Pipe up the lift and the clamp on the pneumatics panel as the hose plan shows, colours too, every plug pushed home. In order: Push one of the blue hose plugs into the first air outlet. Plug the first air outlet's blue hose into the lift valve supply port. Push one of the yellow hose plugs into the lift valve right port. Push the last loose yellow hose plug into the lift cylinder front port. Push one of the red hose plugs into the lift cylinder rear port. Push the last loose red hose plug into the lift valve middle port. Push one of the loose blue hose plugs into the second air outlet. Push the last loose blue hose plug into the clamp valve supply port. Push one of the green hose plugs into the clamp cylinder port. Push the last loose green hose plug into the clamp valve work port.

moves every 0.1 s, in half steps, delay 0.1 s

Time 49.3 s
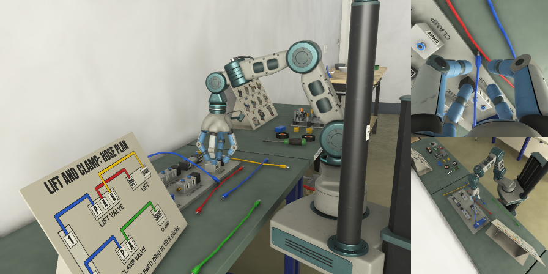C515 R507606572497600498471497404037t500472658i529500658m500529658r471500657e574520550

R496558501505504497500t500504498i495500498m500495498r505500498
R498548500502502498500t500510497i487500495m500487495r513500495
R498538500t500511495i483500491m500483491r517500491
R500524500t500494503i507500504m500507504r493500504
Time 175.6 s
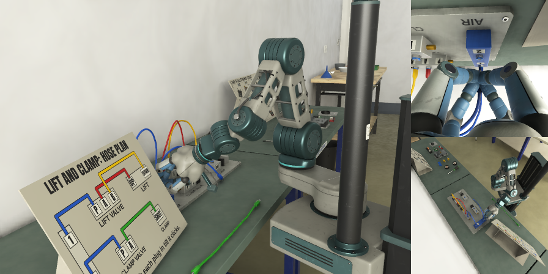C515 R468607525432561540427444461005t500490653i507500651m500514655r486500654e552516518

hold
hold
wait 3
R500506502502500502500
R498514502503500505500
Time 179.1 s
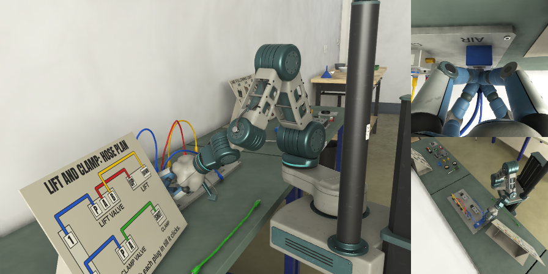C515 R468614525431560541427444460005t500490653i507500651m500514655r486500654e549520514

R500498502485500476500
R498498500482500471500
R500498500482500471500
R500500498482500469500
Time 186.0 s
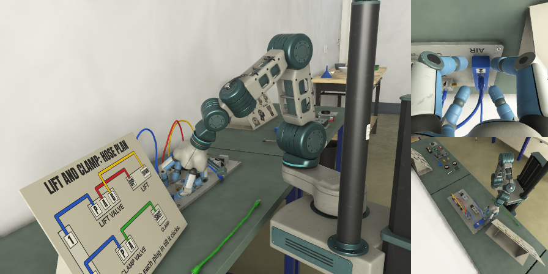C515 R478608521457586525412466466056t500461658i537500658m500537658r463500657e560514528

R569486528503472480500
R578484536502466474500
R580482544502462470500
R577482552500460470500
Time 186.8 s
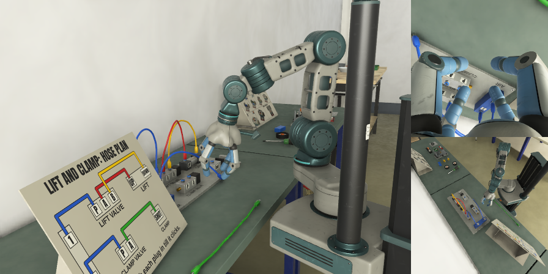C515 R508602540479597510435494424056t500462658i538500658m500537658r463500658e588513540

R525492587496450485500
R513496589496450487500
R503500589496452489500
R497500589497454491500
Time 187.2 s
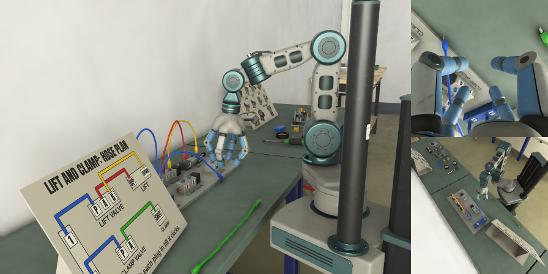C515 R514601560489599500471497404056t500462658i538500658m500537658r463500658e586512542

R490502577499462494500
R487504563499470494500
R487504545501478496500
R490502529500484498500
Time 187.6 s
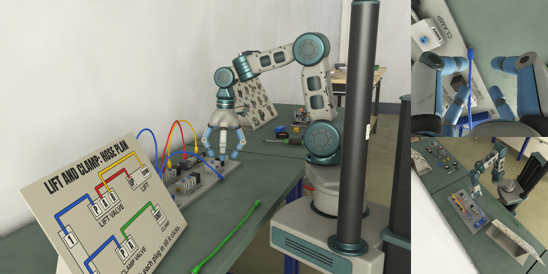C515 R513601574494600495496495400056t500462658i538500658m500537658r463500658e578514547

R496500514
hold
hold
hold
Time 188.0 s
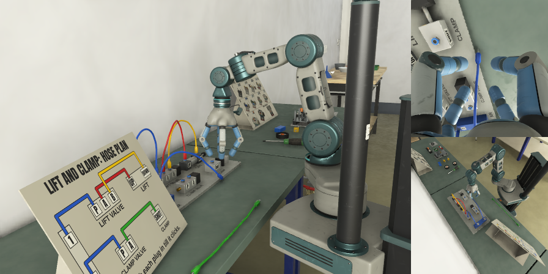C515 R512601578496600495503495400056t500462658i538500658m500537658r463500658e575515549

R498518498500502500500t500505500i495500500m500494500r505500500
R498538498500504500500
R496562499502506498500t500505500i495500500r505500500
R496576499502506498500t500505500i495500500m500496500r505500500
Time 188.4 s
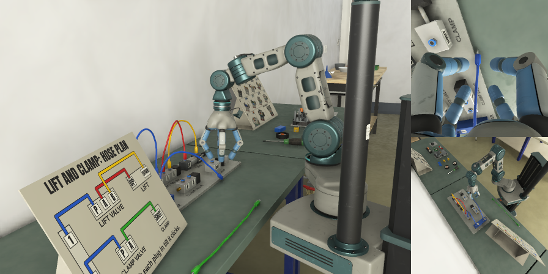C515 R511607578496600495501495400047t500466658i534500657m500533658r467500658e573516550

R496572499500504500500t500503499i495500498m500495498r505500498
R498556500t500509497i486500495m500486495r514500495
R498536500t500503499i496500499m500496499r504500499
R498520498t500506498i492500497m500492497r508500497
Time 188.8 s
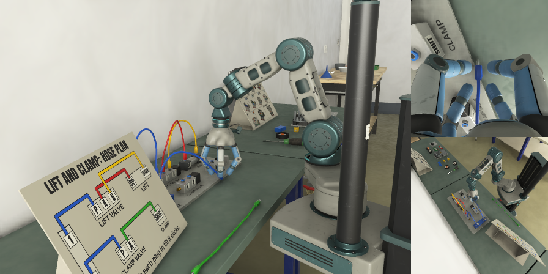C515 R511620578496600495498495400037t500471657i528500656m500527656r473500656e568517552

R500510498t500496502i506500503m500507503r494500503
hold
Ri506500503
Rt500504501i497500501m500496501r503500501
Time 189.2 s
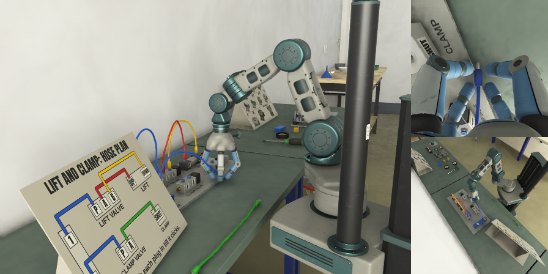C515 R511623577496600496498496400035t500472657i527500656m500526656r474500656e567518553

Rt500511500i489500500m500488500r511500500
Rt500512500i488500500r512500500
Rt500512500i488500500m500487500r512500500
Rt500503499i496500498m500496498r504500498
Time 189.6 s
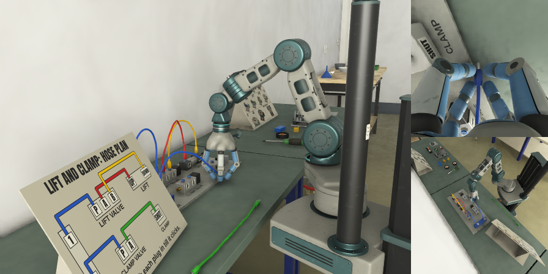C515 R511623577496600496498496400020t500480657i521500657m500520658r480500658e567518553

Rt500509494i485500491m500484491r515500491
Rt500518488i473500482m500471480r527500481
Rt500522485i468500477m500466475r532500477
Rt500521487m500467476r530500479
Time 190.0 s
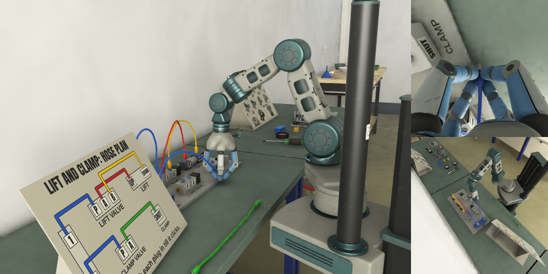C515 R511623577496600496498496400010t500486655i515500655m500515656r487500655e567518553

R498500500t500520488
Rr528500480
Rm500467476
hold
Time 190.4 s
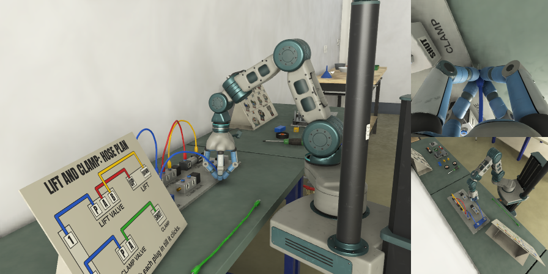C515 R510623577496600496498496400009t500486655i514500655m500514656r488500654e567518553

hold
R498492500
R496484497500502500500
R495474495499506504500
R491466491499512506500
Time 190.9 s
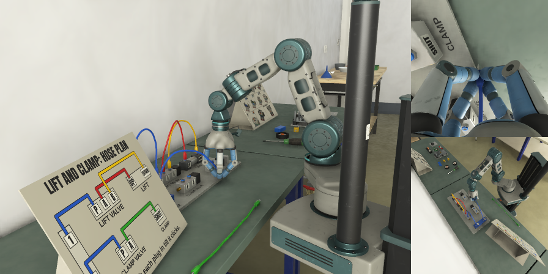C515 R509619577495600496497496400009t500486655i514500655m500514656r488500654e568517552

R488456486499520510500
R481450479498526514500
R474450474497534520500
R464456470496538524500
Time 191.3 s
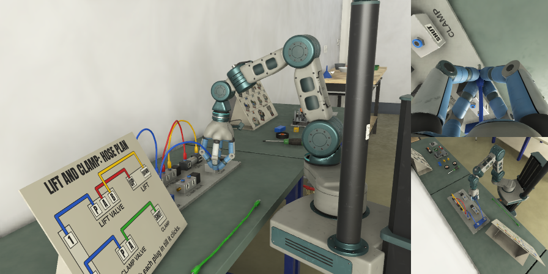C515 R506611573486599496481494402009t500486655i514500655m500514656r488500654e573515549

R451462462494540525500i469500478r527500481
R442464457490542529500e524498485
R436474452487538530500
R436484452487534530500
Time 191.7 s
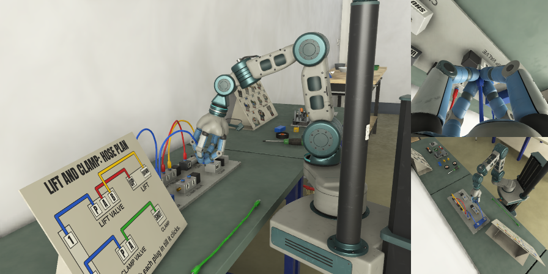C515 R493602564463593499453480414009t500486655i514500655m500514656r488500654e580514544

R440494455488526528500
R449504460487520522500m501467475
R466510471489514517500
R475516478492508511500
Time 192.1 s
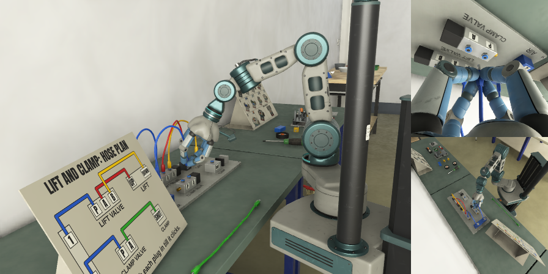C515 R482602555448585498444464425009t500486655i514500655m500514656r488500654e578513543

R488516488497502508500
R496514497
R502508500500500500500
hold
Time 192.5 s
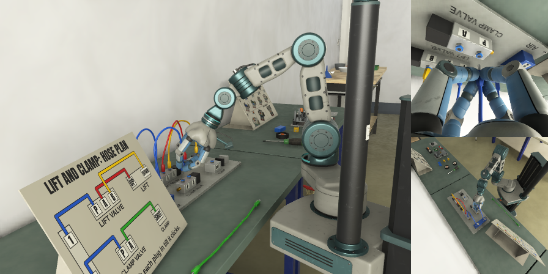C515 R480605554445584497444461427009t500486655i514500655m500514656r488500654e576514543

R500500500
hold
R500502502
R498506502497500495500m501467475r527500482
R496512501495500491500m501467475
R494520501496500489500m501467475
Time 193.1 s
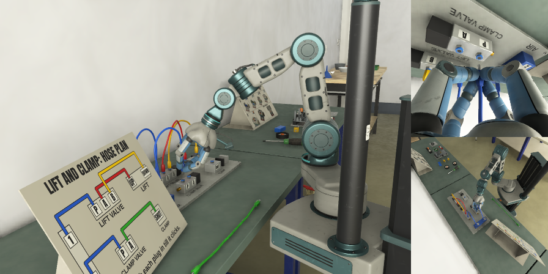C515 R480605554447584497444461427009t500486655i514500655m500514656r488500654e575514543

R493522503496500489500t500519488m501467475
R498520502497500491500m501467475
R500516500m501467475
R502512500m501467475
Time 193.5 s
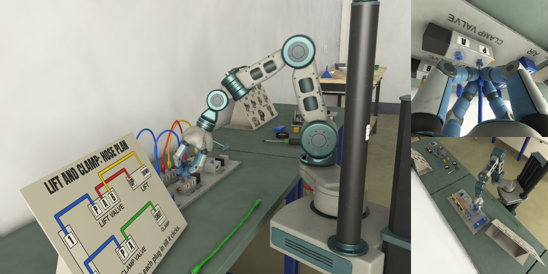C515 R479610554453588494441464428008t500486655i514500655m500514655r488500654e569515545

R502512500m501467475
R500510500m502467475r526500483
Rm502467475
Rm502467475
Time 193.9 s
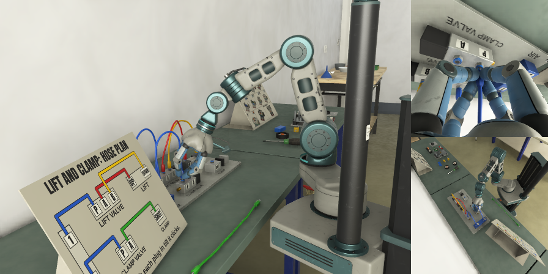C515 R479611554453588494441464428008t500486655i514500655m500514655r488500654e569515545

Rm502467475
Rm502467475
Rm502467475
Rt501519489m502467475
Rm502467475
Rm502467475
R500512500m502467475
R500520500i469500477m502467474
R500526500m502466474
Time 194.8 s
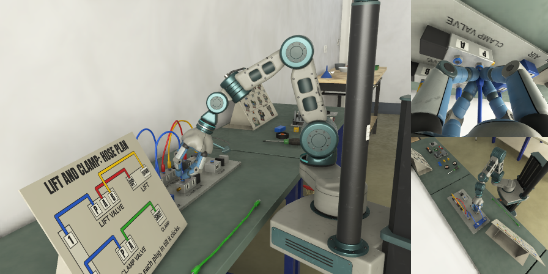C515 R479612554453588494441463428008t500486655i514500655m500514655r488500655e568515545

R498528500m502467475
R498522500t500519488i470500478m500469477r529500478
hold
hold
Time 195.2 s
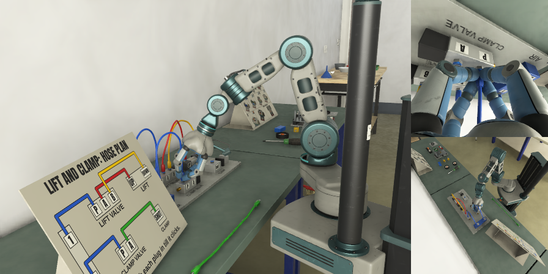C515 R479613554452588494441463428008t500487655i514500655m500514655r488500654e568515545

hold
hold
R500510500498500498500t500510495i484500491m500483490r516500491
R500502500t500499500i500500501m500501500r499500500
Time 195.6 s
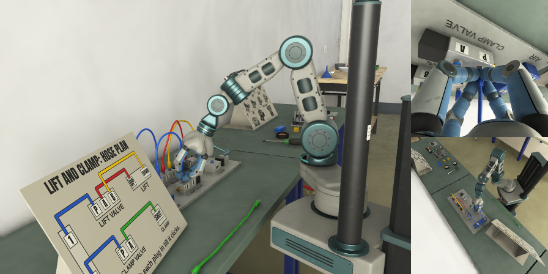C515 R479613554452588494441463428008t500487654i514500655m500514655r488500654e568515545

R500498500t500498500i502500500m500502500r498500500
R500498500t500500499i500500499m500500499r499500500
R510492500t500499499i502500499m500501499r499500499
R524484502t500497500i503500500m500503500r497500500
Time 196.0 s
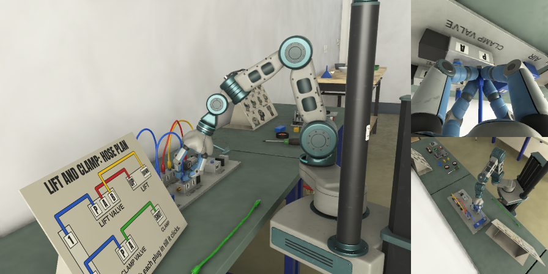C515 R479613554453588494441463428013t500484654i516500655m500516656r485500655e568515545

R540474502t500484502i515500501m500516501r483500501
R550472501t500490503i509500502m500513501r487500501
R542482502501496496500t500484503i516500502m500518501r480500502
R532496503501492490500t500490501i511500501m500510500r489500501
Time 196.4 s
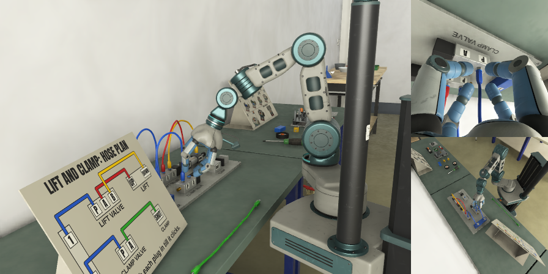C515 R489607554454588494441464427040t500472657i527500657m500531657r470500656e579513543

R532502501503486482500i510500501m500506501r493500501
R543498496506480477500t500496500
R556494490509474469500
R565494487512470461500
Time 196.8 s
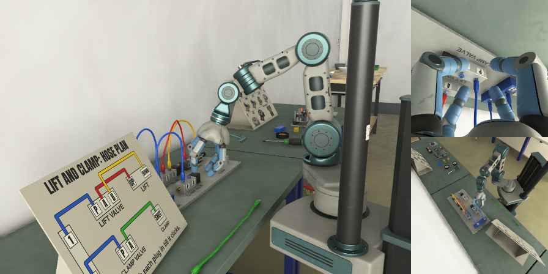C515 R497607554467594492446474420055t500463657i537500657m500537658r463500657e580513543

R563492483514468458500
R558490478516466458500
R546494475519466456500
R536496473521468457500
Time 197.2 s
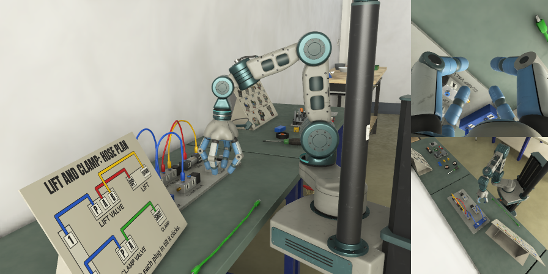C515 R512605550501600500466501406055t500463657i537500657m500537658r463500657e578513541

R533504471525468457500
R535510467527468457500
R542510460528466460500
R550510453530466464500
